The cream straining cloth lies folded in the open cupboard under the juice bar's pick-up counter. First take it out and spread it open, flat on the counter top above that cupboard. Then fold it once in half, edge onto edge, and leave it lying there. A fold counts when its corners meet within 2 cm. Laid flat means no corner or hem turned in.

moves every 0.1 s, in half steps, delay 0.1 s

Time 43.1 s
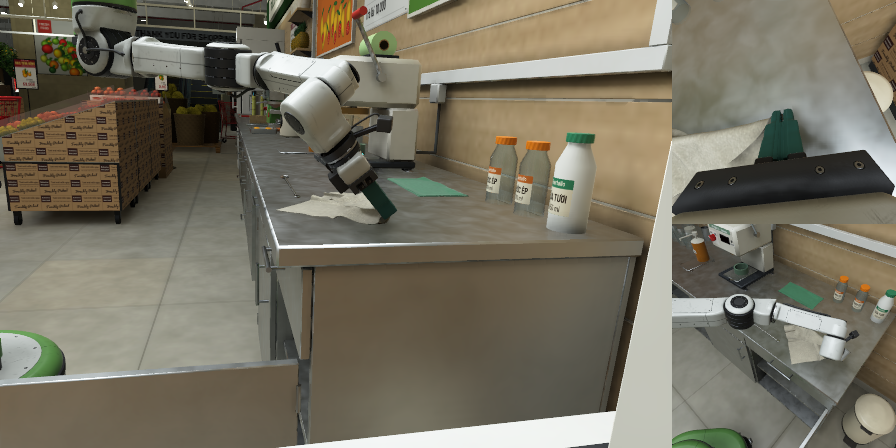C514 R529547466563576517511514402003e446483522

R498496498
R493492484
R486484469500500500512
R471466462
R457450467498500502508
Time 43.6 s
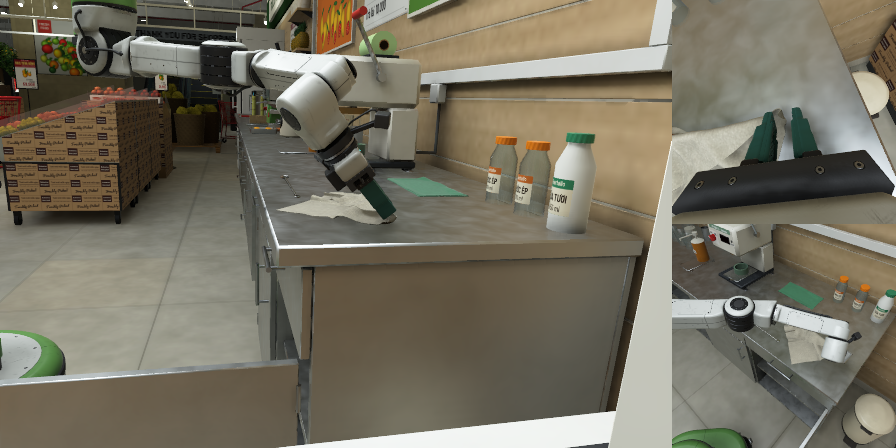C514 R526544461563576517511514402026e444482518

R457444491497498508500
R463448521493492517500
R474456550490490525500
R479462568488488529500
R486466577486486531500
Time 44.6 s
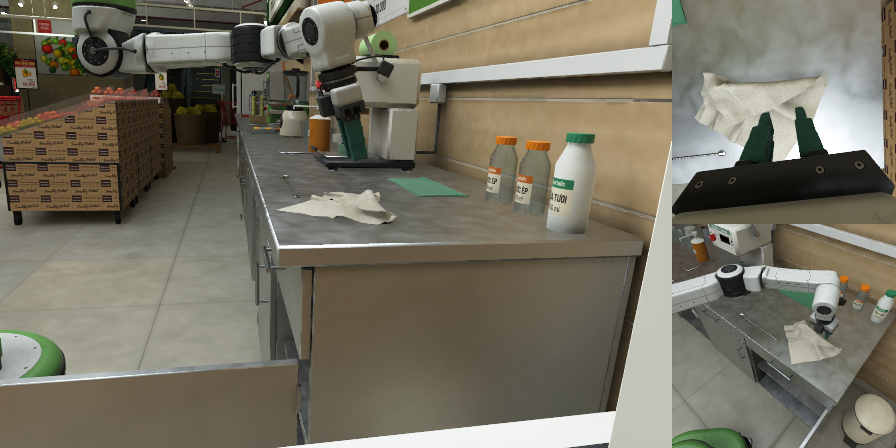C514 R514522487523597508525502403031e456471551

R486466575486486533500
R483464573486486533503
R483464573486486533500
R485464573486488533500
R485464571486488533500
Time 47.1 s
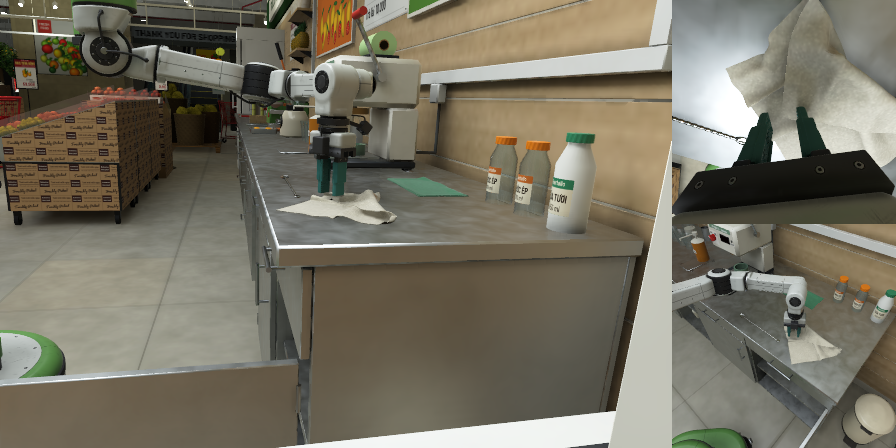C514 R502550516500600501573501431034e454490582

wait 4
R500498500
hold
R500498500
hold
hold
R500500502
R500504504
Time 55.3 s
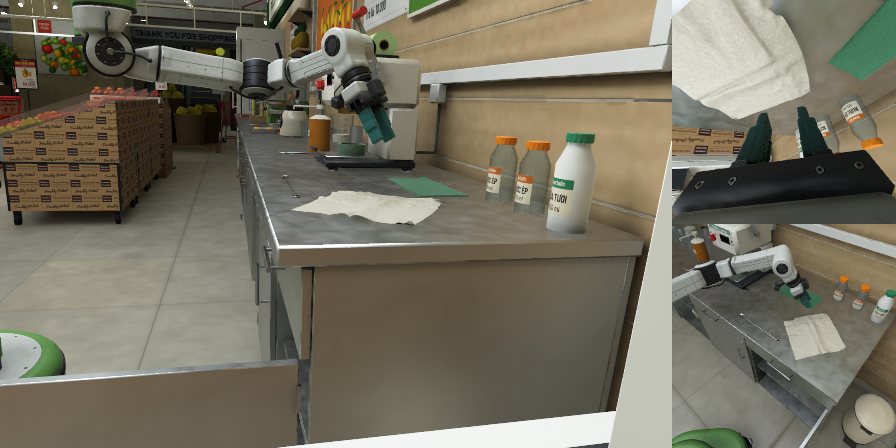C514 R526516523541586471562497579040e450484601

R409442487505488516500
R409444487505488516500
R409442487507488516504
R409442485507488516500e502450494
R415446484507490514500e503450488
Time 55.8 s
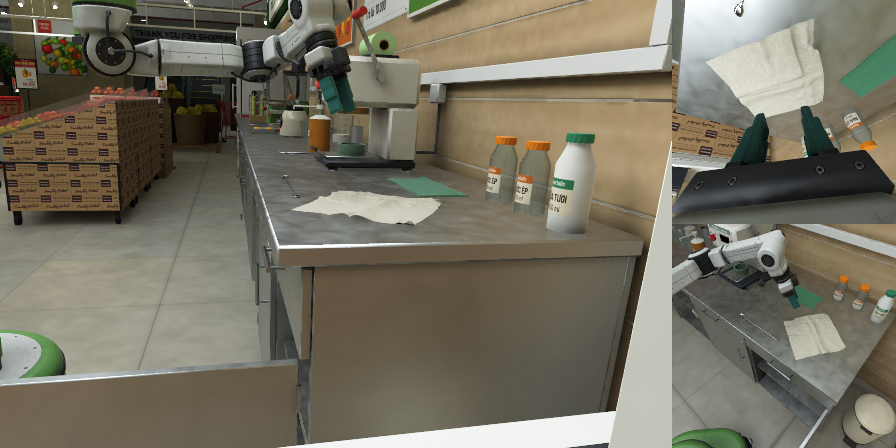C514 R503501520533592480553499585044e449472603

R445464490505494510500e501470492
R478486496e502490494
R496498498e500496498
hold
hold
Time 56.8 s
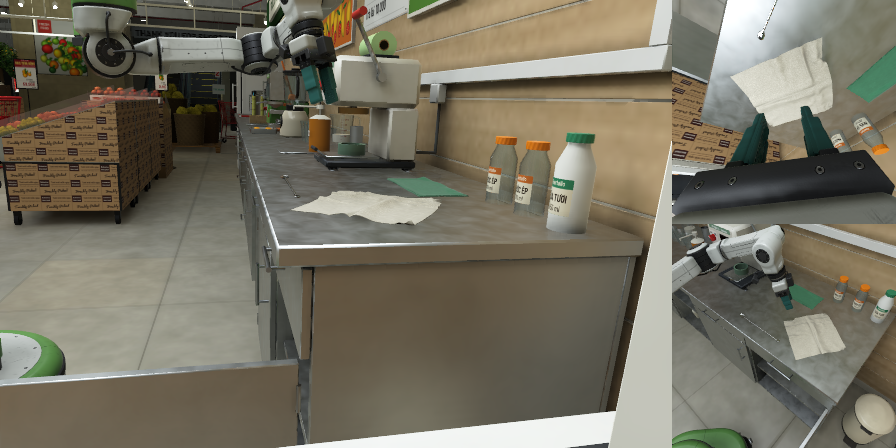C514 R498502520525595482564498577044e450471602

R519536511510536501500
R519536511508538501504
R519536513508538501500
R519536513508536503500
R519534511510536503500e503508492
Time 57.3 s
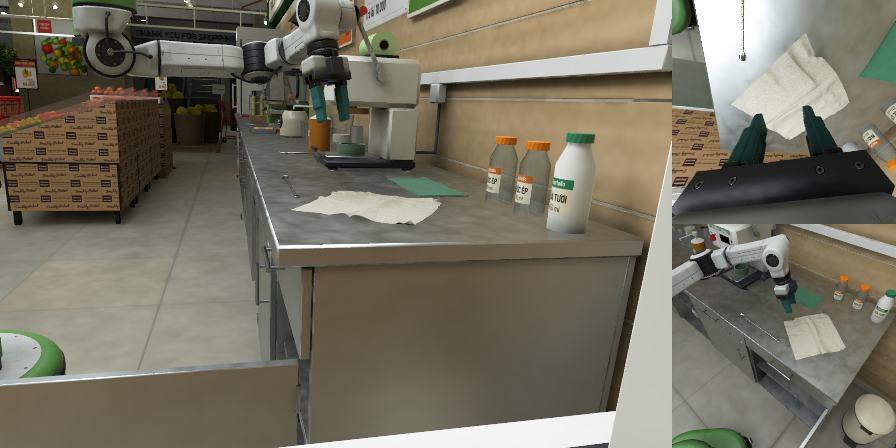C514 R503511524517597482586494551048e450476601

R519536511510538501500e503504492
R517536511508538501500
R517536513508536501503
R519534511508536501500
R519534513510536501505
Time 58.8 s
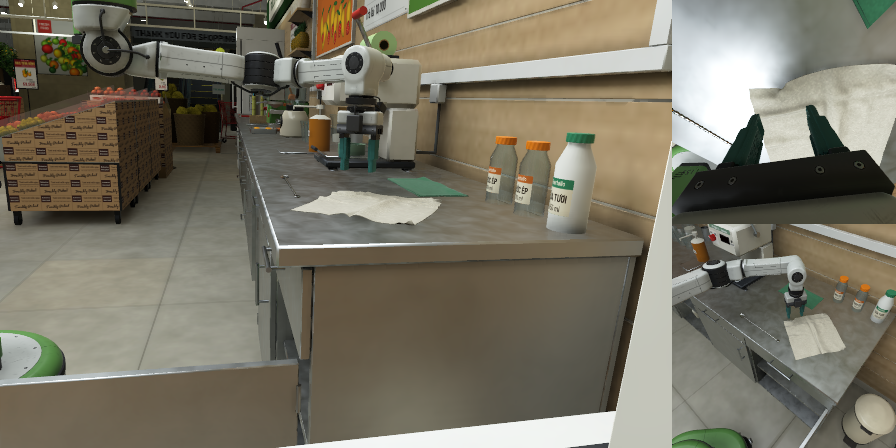C514 R518540533500600499589500455056e454483586

R508550505504512500500
R502546502
R500530500
R500512498
hold
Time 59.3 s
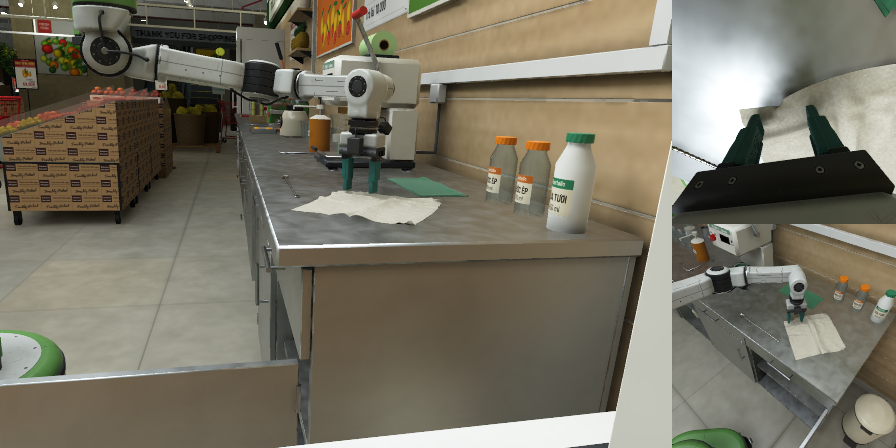C514 R519550533500600501587500450056e454488584

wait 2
R500504500
R500508500
R500510500
R500508500
R500510500
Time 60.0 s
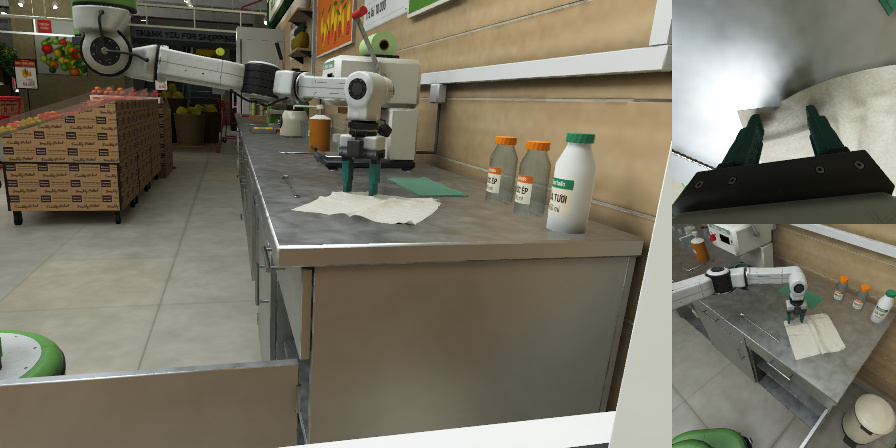C514 R519551534500600501587500451056e454489584

R498510500
R498510500
R500500500
hold
hold
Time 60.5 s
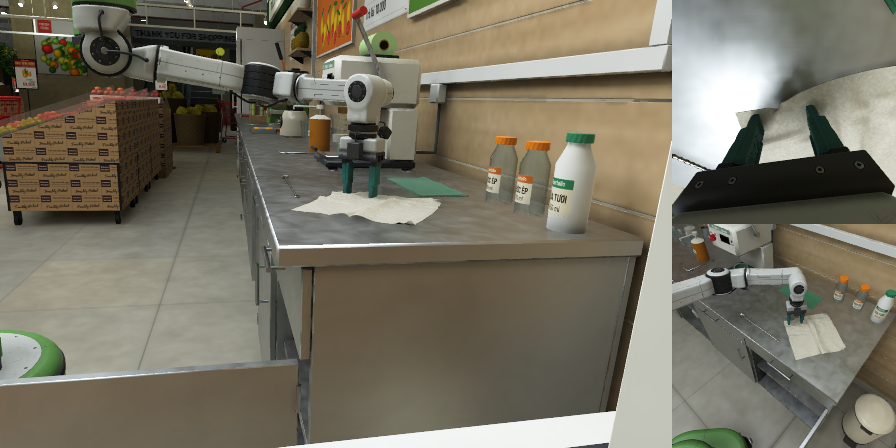C514 R519552533500600501587500450056e454489584

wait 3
R496500502498502500507
R494502504498502500513
R492502507
R492502505500502500519
R492502505
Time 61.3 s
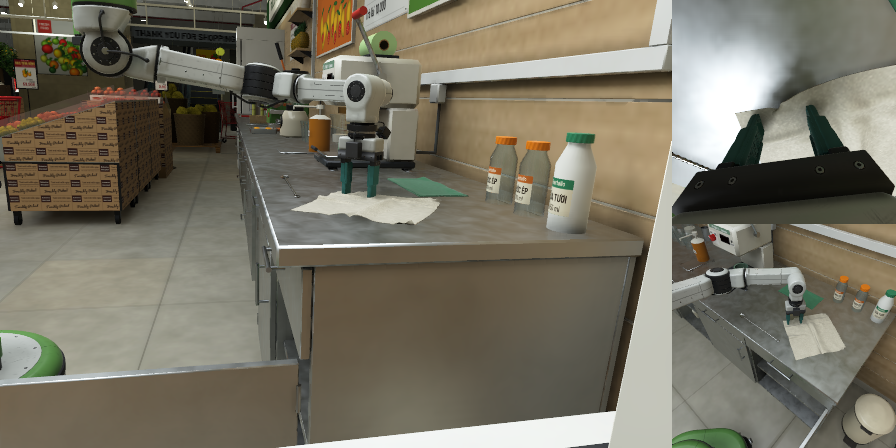C514 R518552534500600500586500450059e454490586

R494502502
R496502502
hold
hold
hold
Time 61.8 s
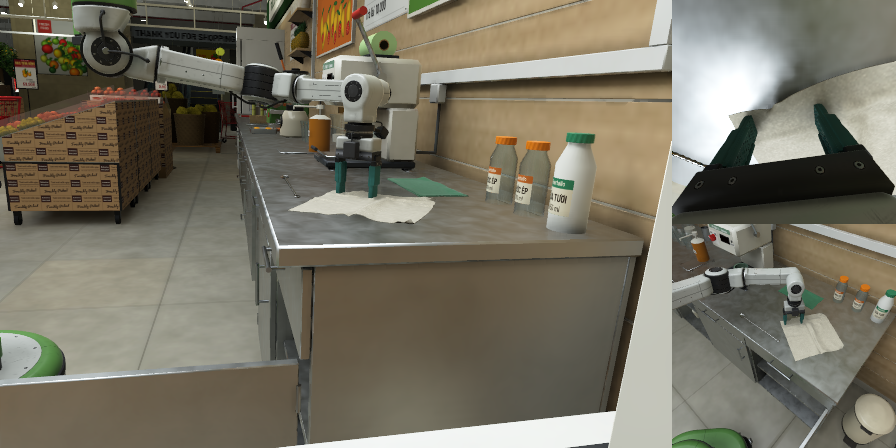C514 R517552535500600500586500449075e453490587

R506470498496496500497
R514442493494490498490
R521446488488480497492
R527474484482472497485
R533492484478468498500
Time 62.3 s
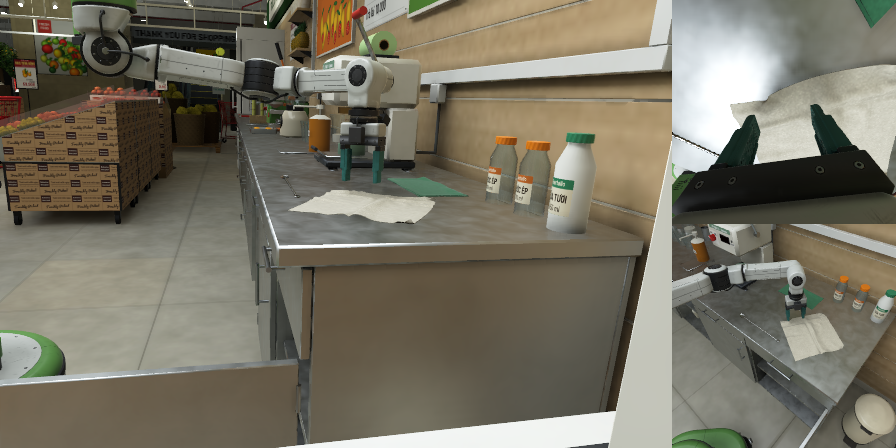C514 R521543533502600492592495461066e454487587

R535494481478468496489
R537496481478468496500
R537496481478468496481
R537496481478468496500
R535494481478468496492
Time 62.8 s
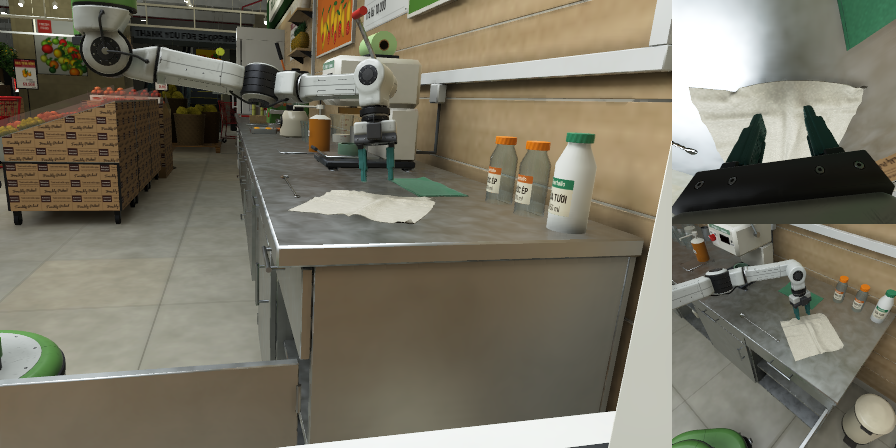C514 R531542528510596474599487491048e454491585

R535496481478468496500e500508500
R537496483478468496493
R539494485478468496500
R537494483478468496494
R537494483478468496500
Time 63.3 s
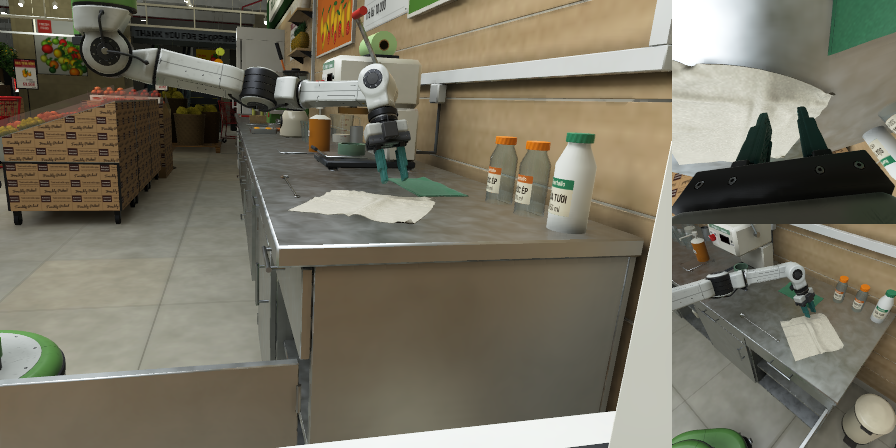C514 R540541524523589460596485522029e453494584

R537494485478468496494
R539494485478468496500
R539494485478468496494
R537494485478468498500
R537494485478468496495
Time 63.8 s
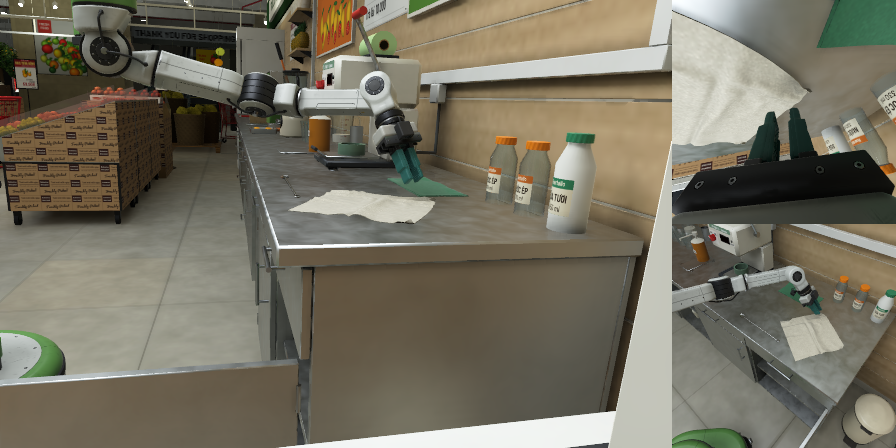C514 R550540520538579452585490551017e453498582

R535502485480470496500
R529514490482474497500
R520530495490484499500
R508540497496492498500
R502532498
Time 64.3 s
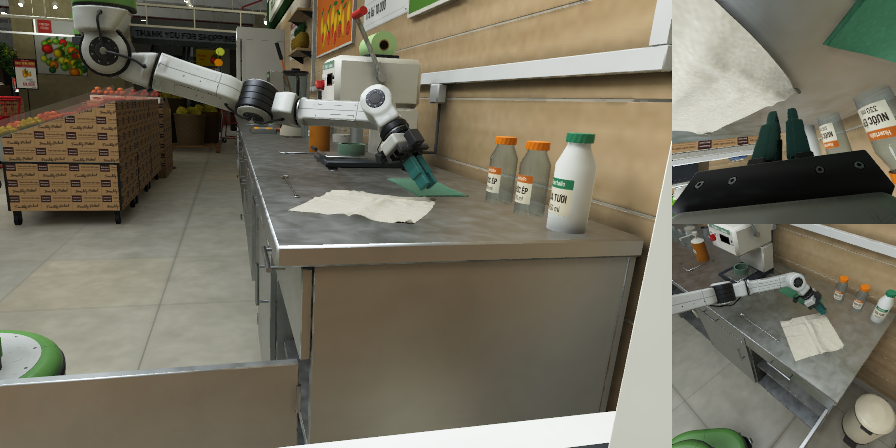C514 R557545518548572450574496567012e452503579

hold
hold
hold
R498502500
R498504500
R500508500
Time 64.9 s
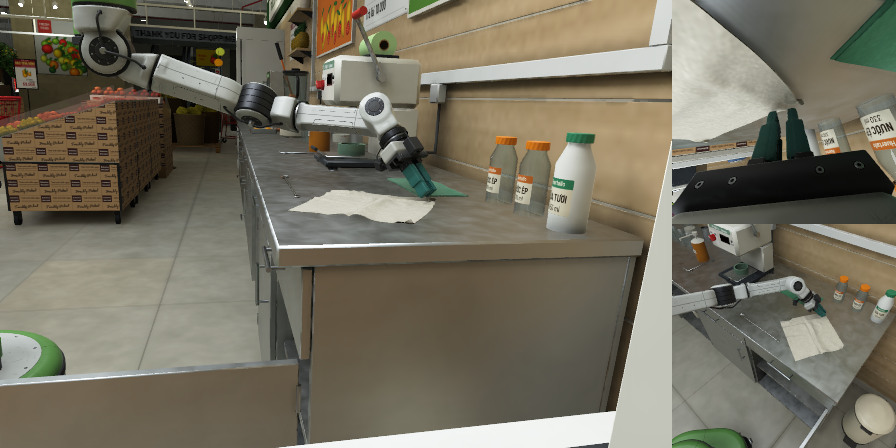C514 R556547518549572450574496567012e452504579

R500510500
R500510500
R500508500
R500508500
R500510500
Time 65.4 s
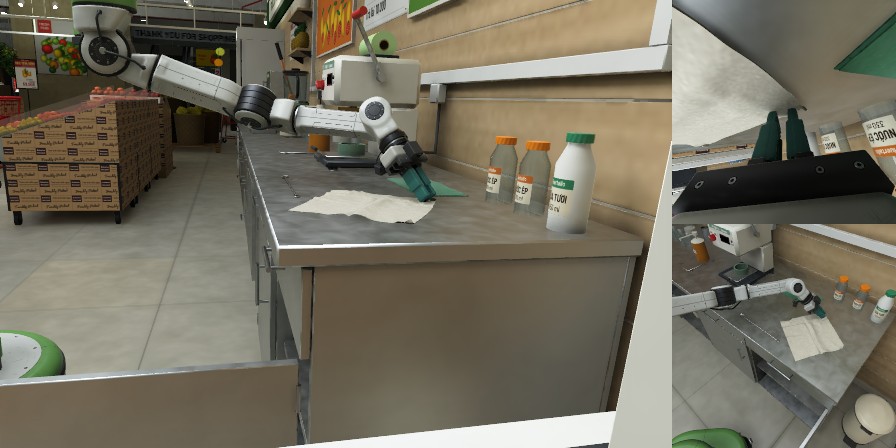C514 R557550518549572450574496567012e451505578

R500510500
R500500500
hold
hold
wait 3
R502500502500502500505
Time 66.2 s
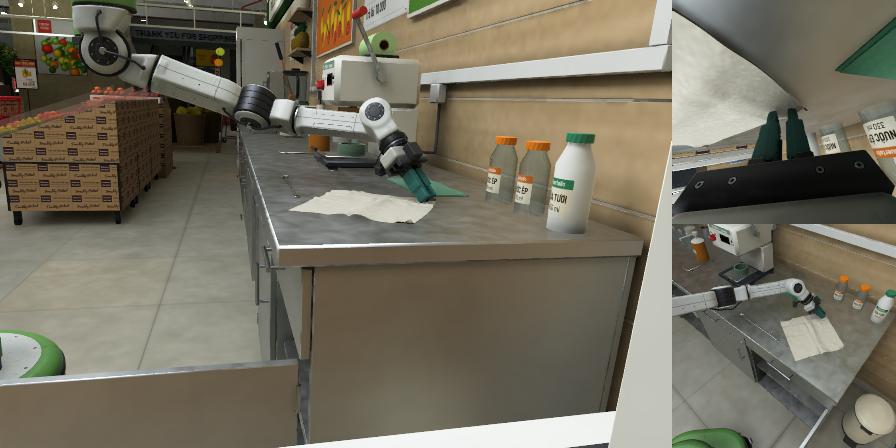C514 R557550518549572450574496567012e451505578

R504502504498502502510
R504502506
R504502506498500504516
R504502504498500504500
R504502502
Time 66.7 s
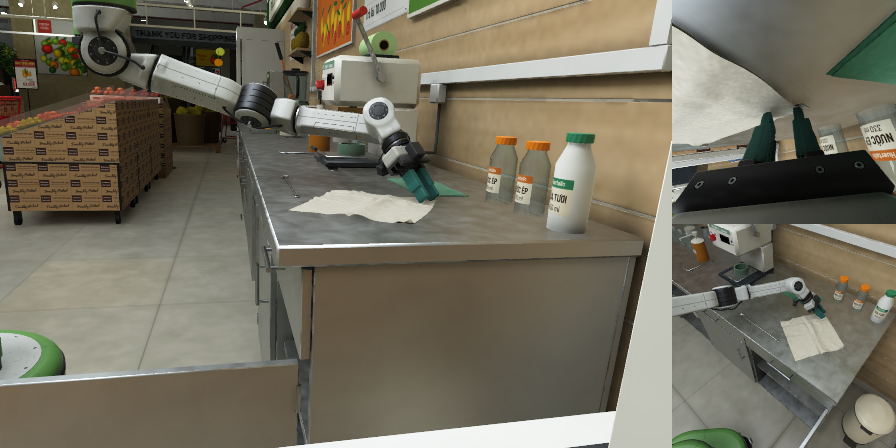C514 R558550519547572449575499566028e452504575

R502502502498500502500
hold
R500502500500500500500
hold
hold
R481474509500496500497
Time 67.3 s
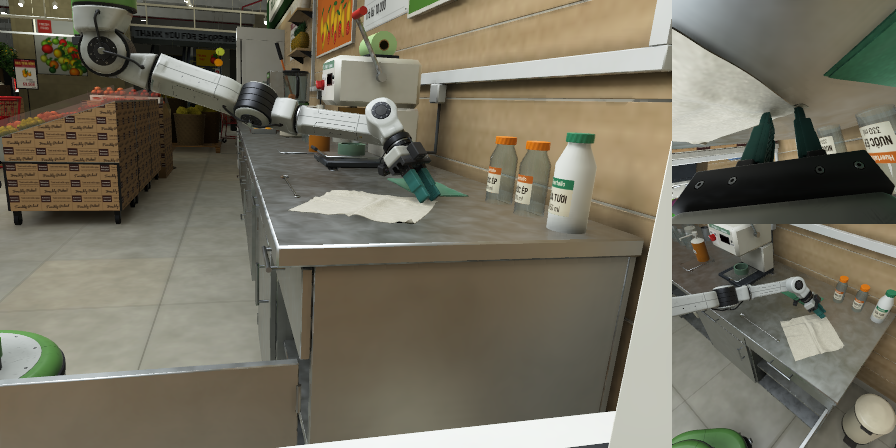C514 R558550519546572448575500566028e452503574

R463450513500490502500
R461454489500478502495
R472476448500468504500
R476490426498462504500
R478490423498460504496e516468469
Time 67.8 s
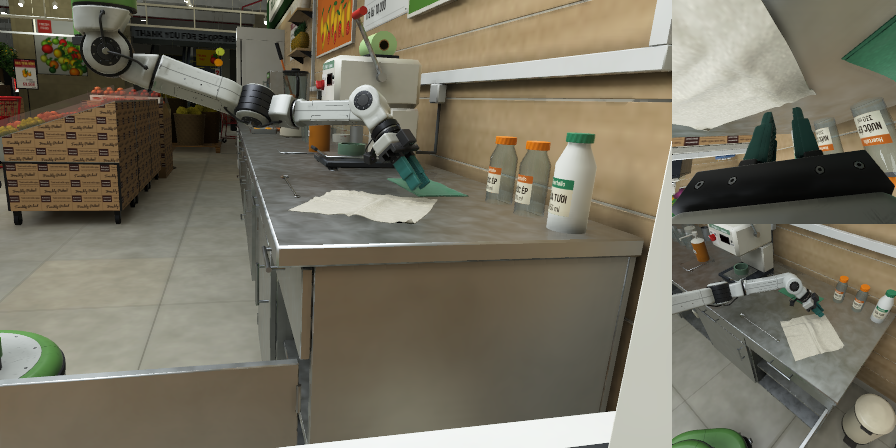C514 R551542514553573457562501579023e451503584

R478492423500460504500
R480492423500460504500
R478494423498460504500
R478490423498460504495
R476492424500460504500
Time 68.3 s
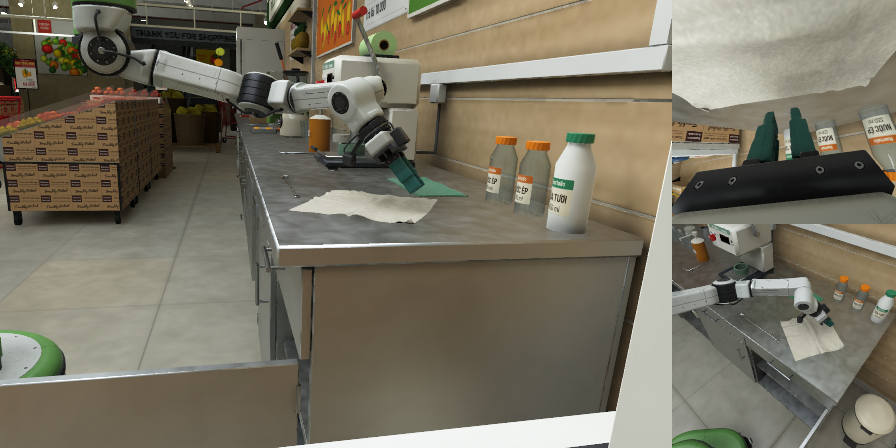C514 R546541494563574477530504595015e455495568

R476494426500460504500
R477500430498462504500e494472396
R479508437498466504500
R487526461500478502500
R495540482502492500497
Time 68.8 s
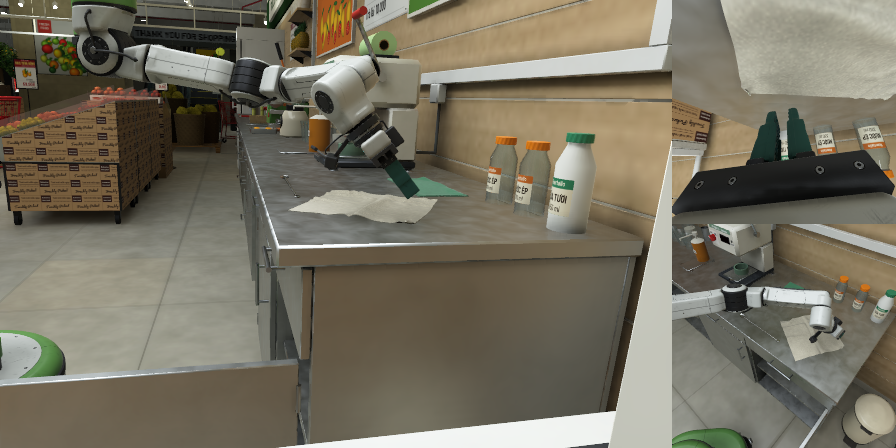C514 R540541476564577497498505600014e453490544

R500532500
hold
hold
hold
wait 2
R500500498
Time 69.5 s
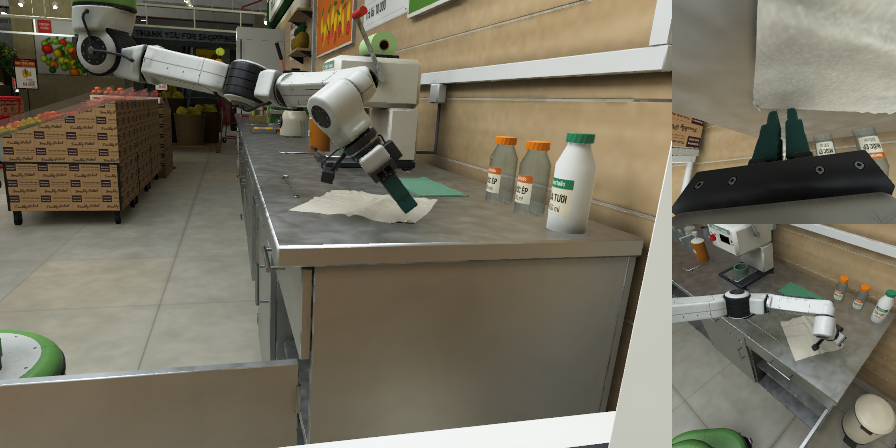C514 R540546476564577499497504600011e453492542

R502504496498500498500
R504506494
R504508496500500496500
R504506496500500496500
R504508496500500496500
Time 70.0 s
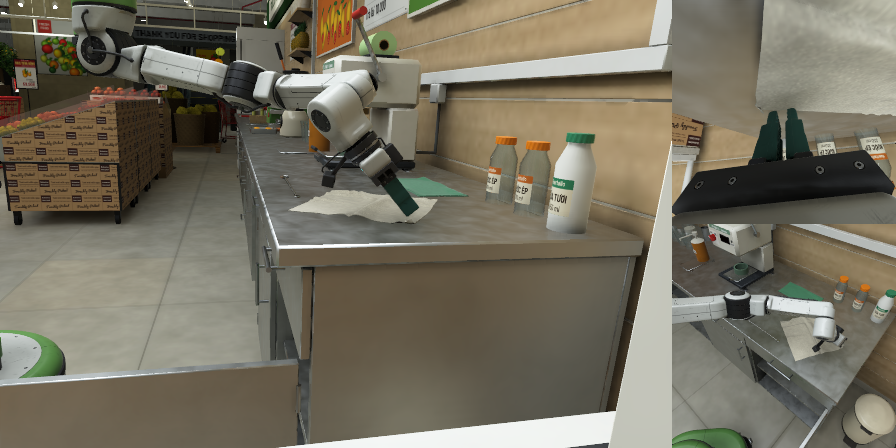C514 R541548475566575499497505600011e452493541

R504508498
R500510498
R500508500
R500508500
R500510500
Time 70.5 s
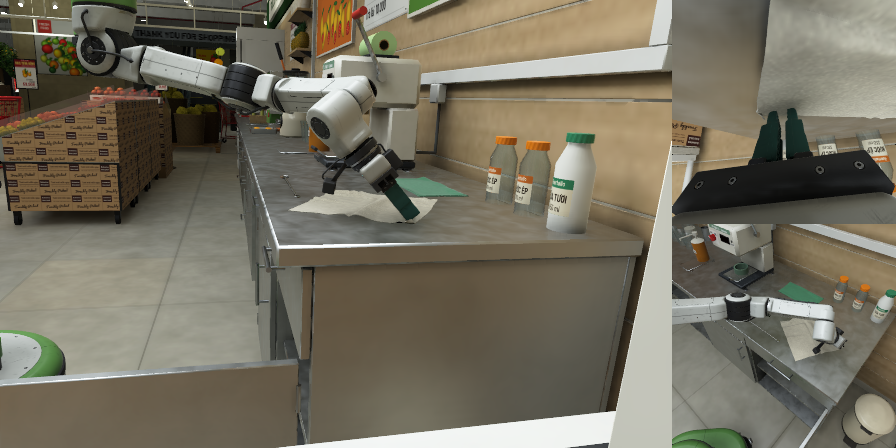C514 R541550474567574498497505600011e452494540

R500500500
hold
hold
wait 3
R498500498502500500507
R498502494502500500514
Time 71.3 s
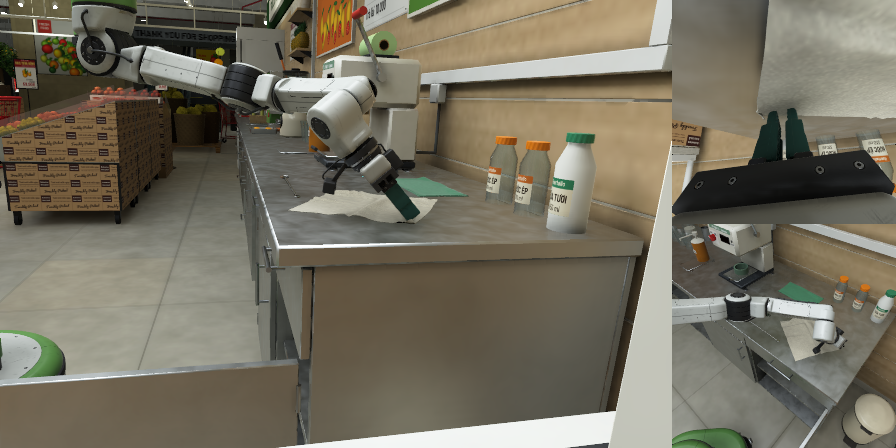C514 R541550474567574499497504600011e452494540

R497502492502500500500
R499500492502500500519
R502502494504500500500
R502502494504500500508
R499502492504500500500
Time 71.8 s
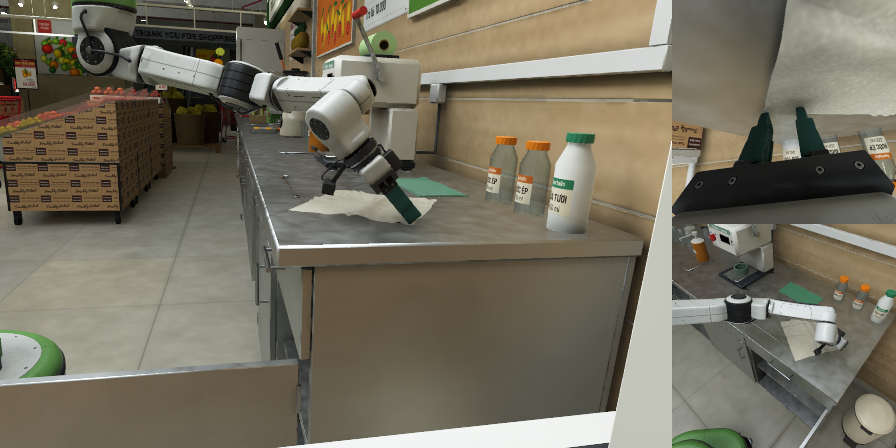C514 R541550472567574501497502600039e450493536

R502502494
R502502494
hold
hold
hold
R482464503500500502500
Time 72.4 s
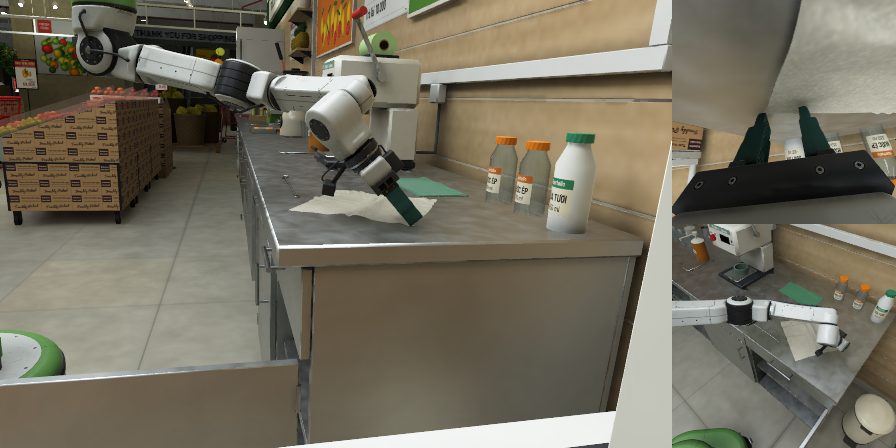C514 R541550471567574502497501600039e450492533

R465430511500500504497
R450414528501502508500
R441428543503506512500e525474588
R438434553501506514500e521472591
R436436555501506516500
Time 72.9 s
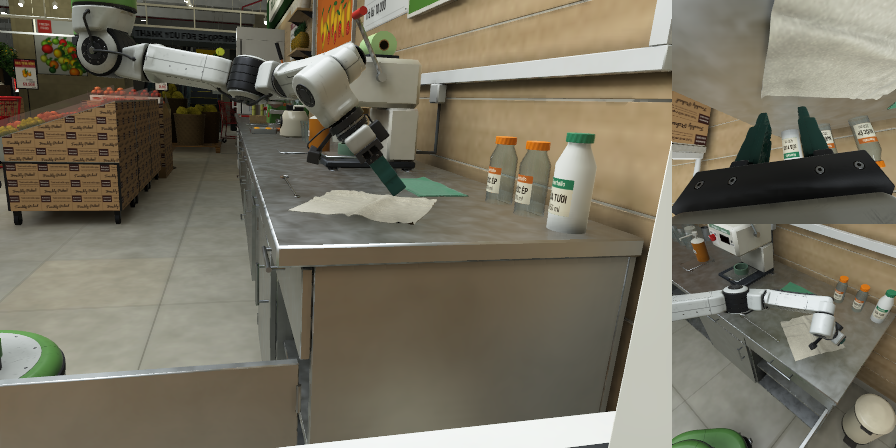C514 R530534477563578500500500600036e455487553

R436436555501506518500
R434436553501506518500
R434436553503506516500
R436434553503506516500e501470562
R436434555501506516500e498470558
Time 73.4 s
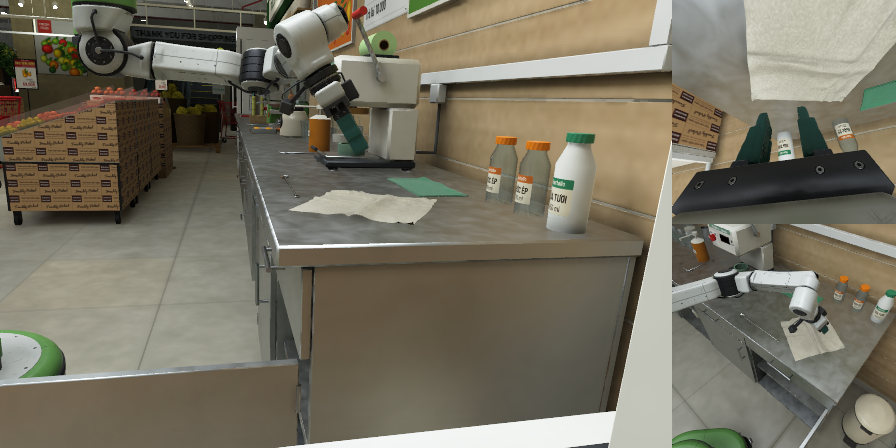C514 R513518490552586498506499600036e457481570

R436434555501506518500e498468554
R434434555501506518500
R434434553501506516497e494458549
R434434553501506516497e486430559
R440440551503506516500e482416555
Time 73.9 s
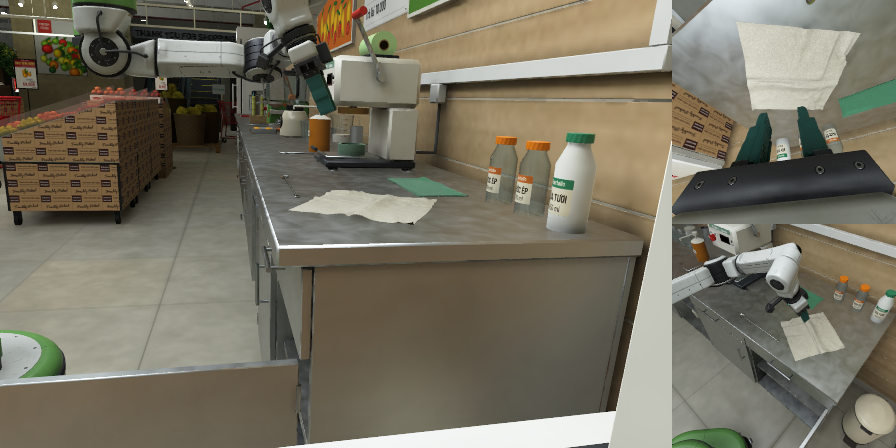C514 R497501504539592495512500599036e455470585

R460462533e485442537
R483482513e493474515
hold
R500498502500500502500
R500500500
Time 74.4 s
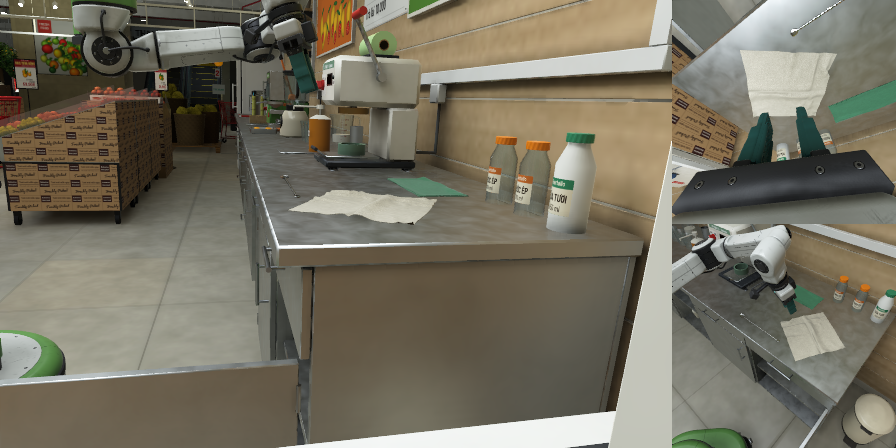C514 R490495510534594496514499599033e453462589

hold
hold
hold
R539522507498510494500
R577544512493520488500
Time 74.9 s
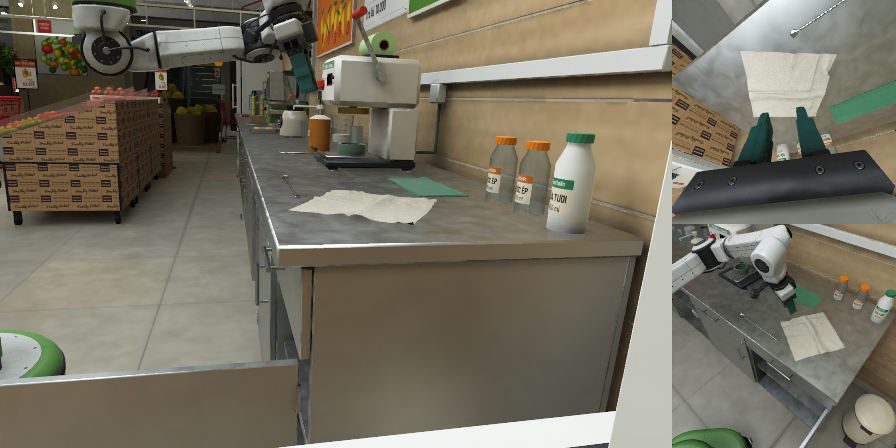C514 R492496510535594494517500599033e453464590

R596558519491524485500
R594556517491524483500
R596556517491524483500e494552529
R595556515491524483500e493550519
R596554517493524482500e493552515
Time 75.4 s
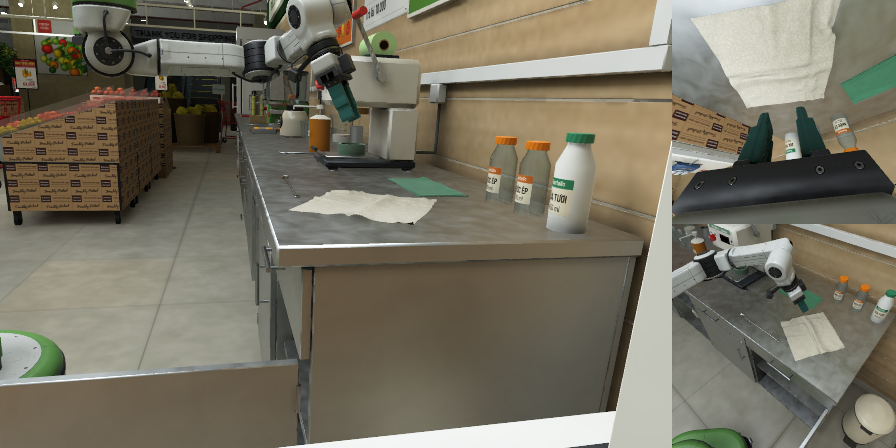C514 R517511514544587479537504593033e452478597

R593556515493526482500e494554506
R593556515491526485500
R593554515491524485500
R593554515491524483500
R593554515491524483500
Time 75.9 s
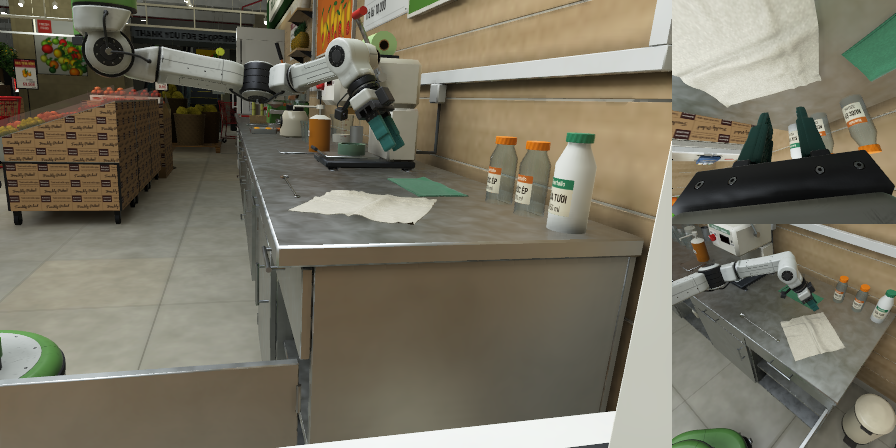C514 R541525518548579463557503582033e451491594

R593554515491524483500
R591554513491522483500
R575558512493518484500
R557560510495514488500
R531560506497508492500
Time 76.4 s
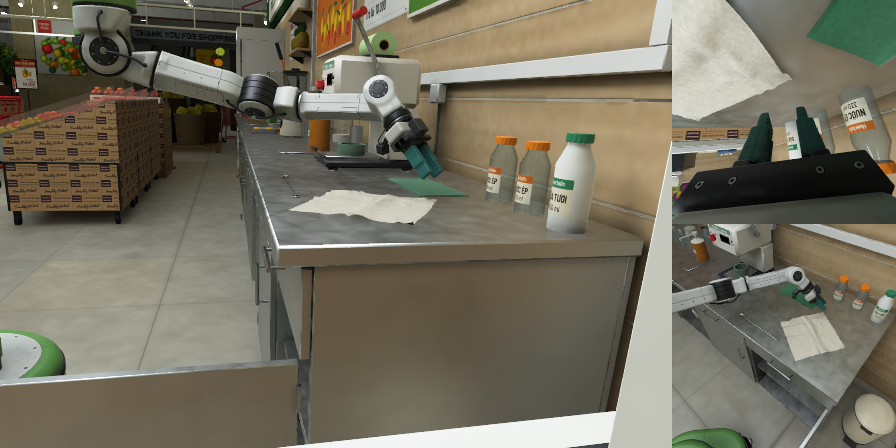C514 R561540522549571449572501570033e453499576

R512552501
R502532502
R502510500
hold
hold
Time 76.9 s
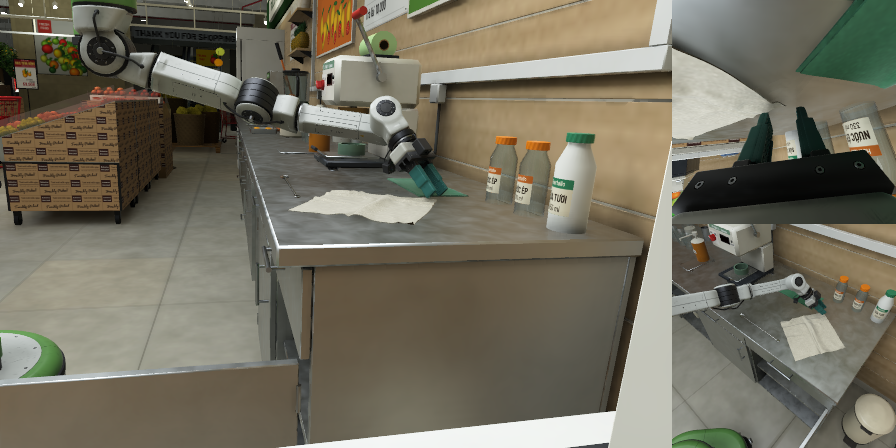C514 R563547522550569448572500569033e453501572

hold
R500502498
R500506498
R500510500
R500510500
R500510500
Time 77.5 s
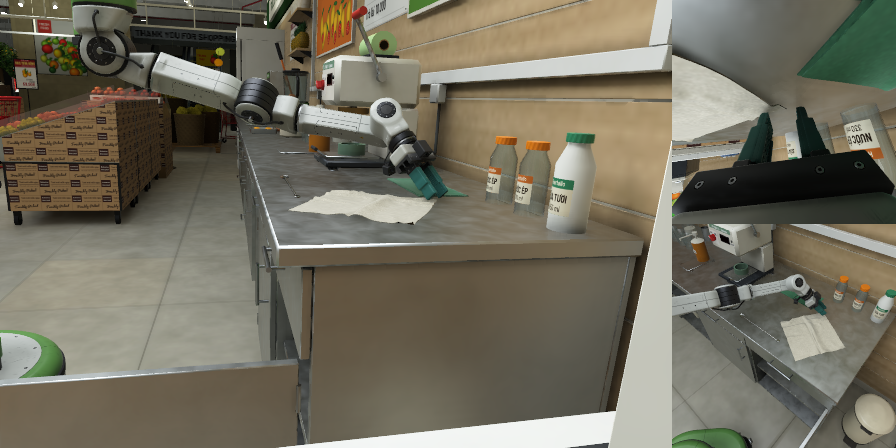C514 R563549522550569448572500569033e453501571

R500510500
R500510500
R498512500
R500500500
hold
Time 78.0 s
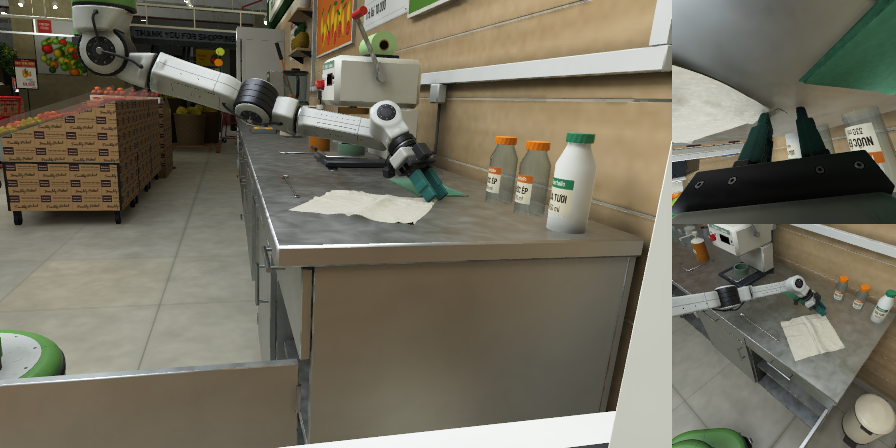C514 R563550522550569448572500569033e453502570

R500500500
hold
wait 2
R496500498500500500494
R494500496500500500487
R494500496
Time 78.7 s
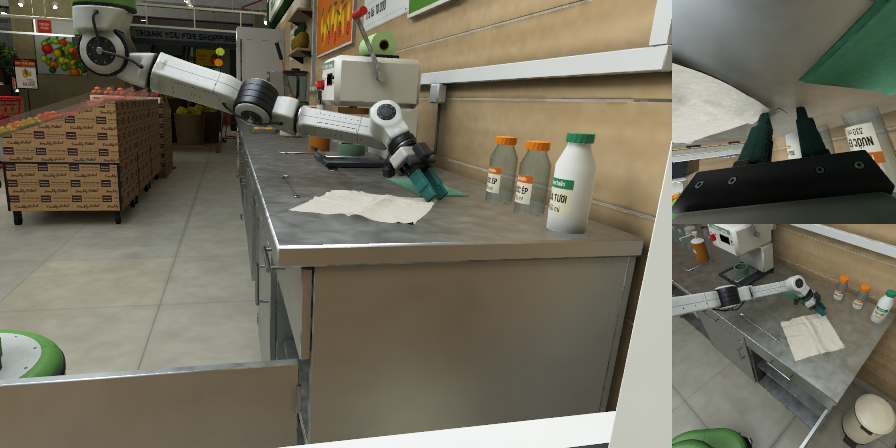C514 R562550522550569448572500569033e453502572

R496500494500500500482
R496500494
R494500494500500500493
R494500494500500500493
R496500496
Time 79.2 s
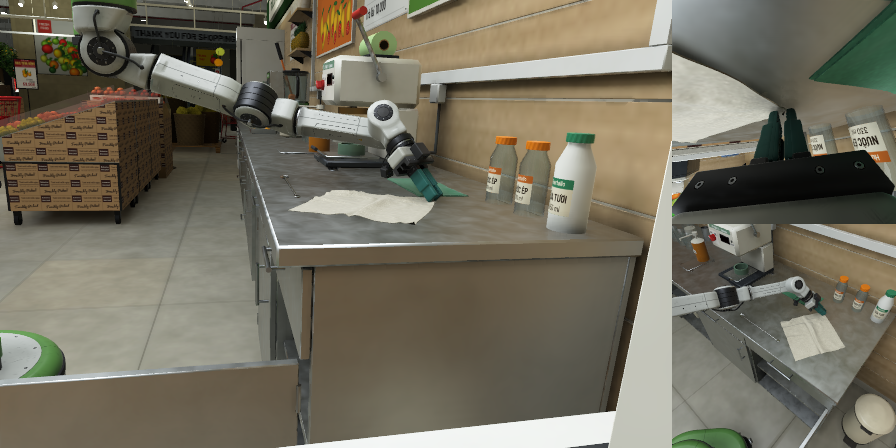C514 R561550521550569448572500569003e452504574

R496500494500500500495
R494500494
hold
hold
hold
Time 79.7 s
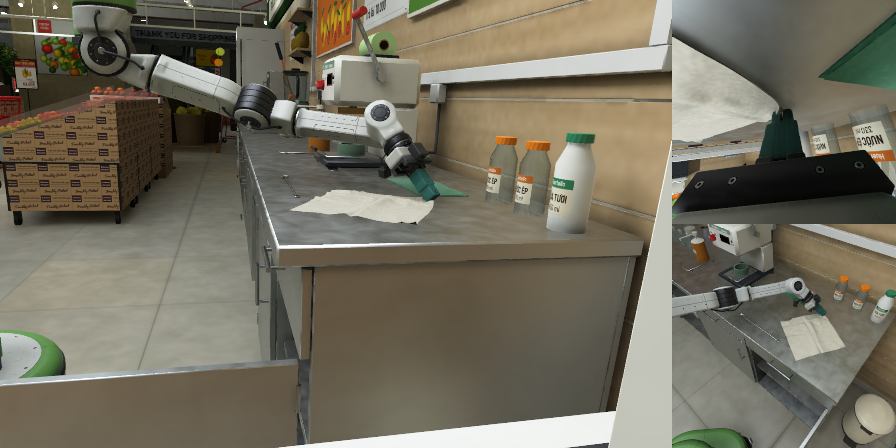C514 R560550520550569448572500569002e452505575

hold
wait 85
R488470503504512498500
R476440506508524493500
R469430510507530491500
R467446509509532489500
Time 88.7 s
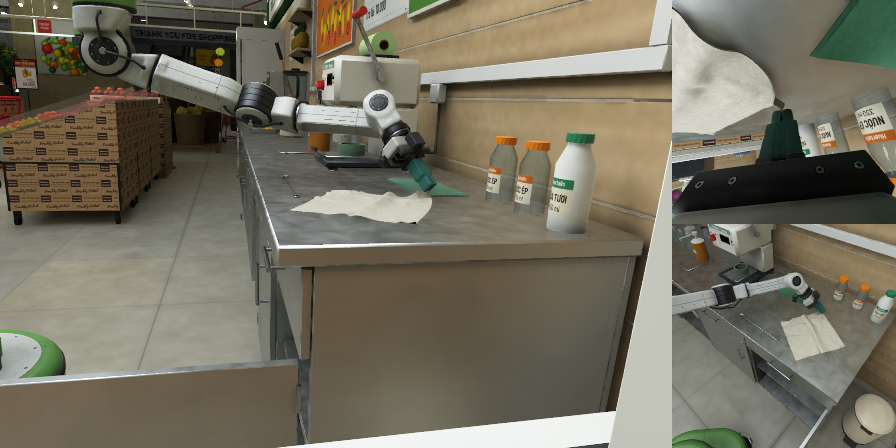C514 R556541521545569444581495559002e452503581

R467458509509534489500
R464464507509536489500
R465470509509536489500
R463474511509536489500
R463480511509536491500
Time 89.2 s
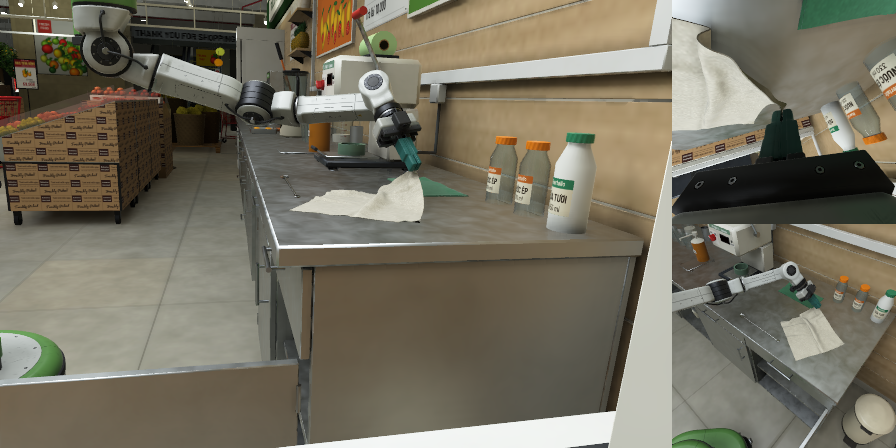C514 R547532523534571438593482531002e450502588

R465484511509536491500
R467486509509536489500e499490514
R467488511509534489500e497490518
R465490511509534489500e497492516
R465494511509536489500
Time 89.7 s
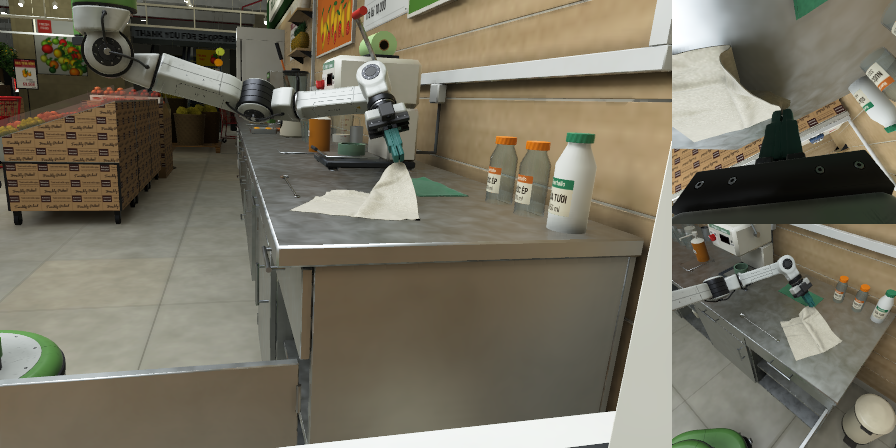C514 R538528526521573436596471499002e450500592

R465494513509536489500
R465496513509536491500
R463498513509536491500
R465500513509536489500
R465502513509534489500
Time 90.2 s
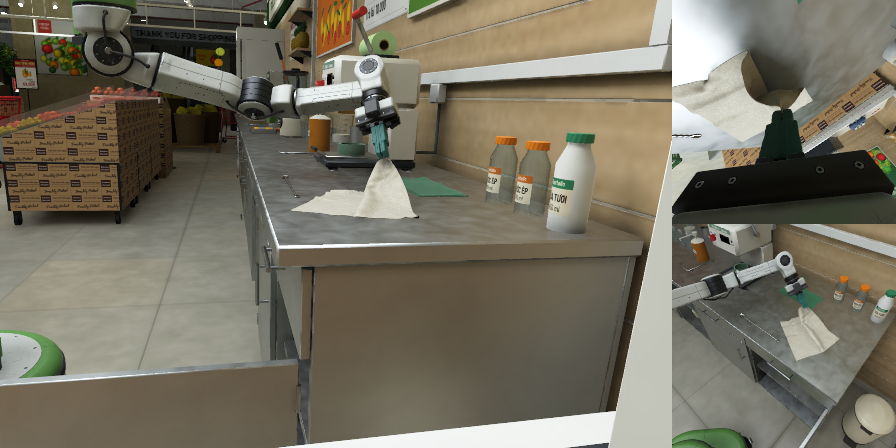C514 R529528529508577437587464466001e449500595

R465502513509534489500
R465504515509536489500
R467506514509536489500
R467508513511534491500
R467510514511534491500
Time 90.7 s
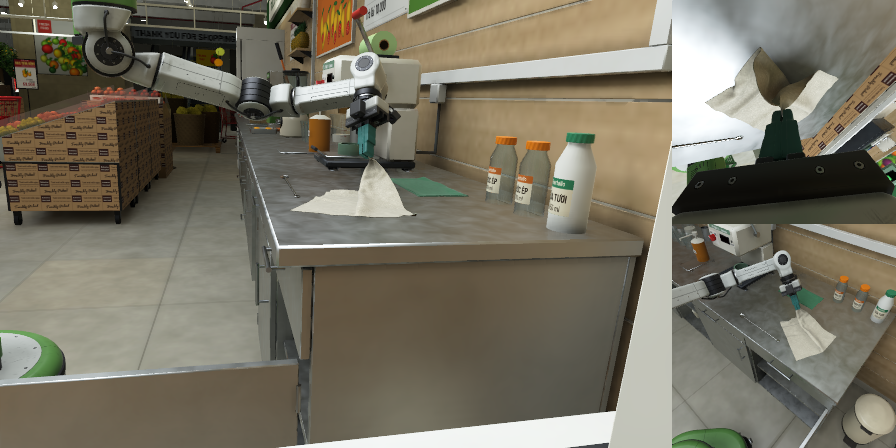C514 R520529533497582443569461439001e448499597

R467512514509536489500e497494514
R465516517509536489500
R465520515509536489500
R467524514509536489500
R469528516509534491500
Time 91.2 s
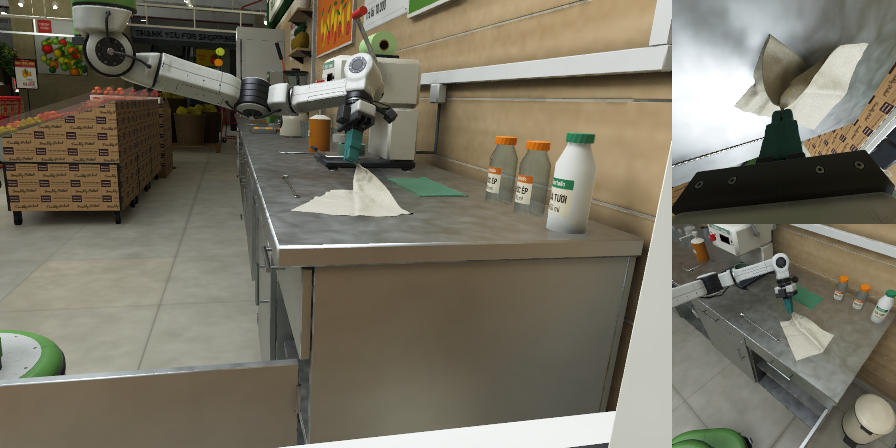C514 R511534536489588453541461418001e447500601

R471530514509534491500
R473542514509530491500
R473554514507526491500
R479554512506520494500
R484542507504516496500
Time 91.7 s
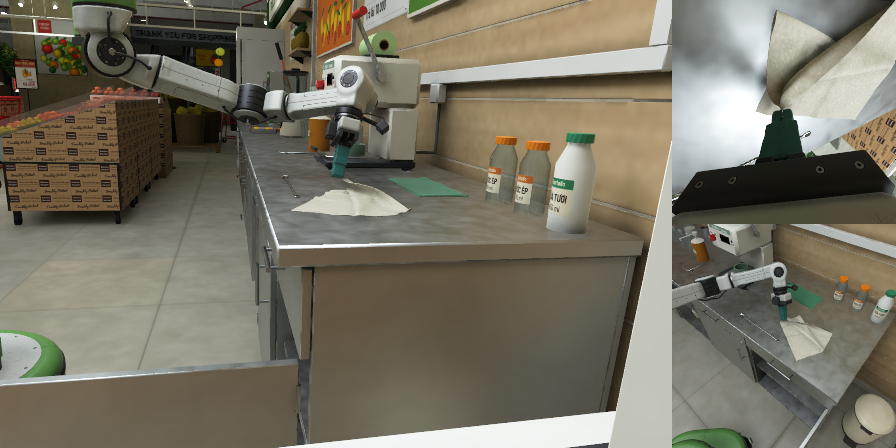C514 R505545540485592463517465408001e444505604

R492524503
hold
R500500500
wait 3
R498502504
R497504508
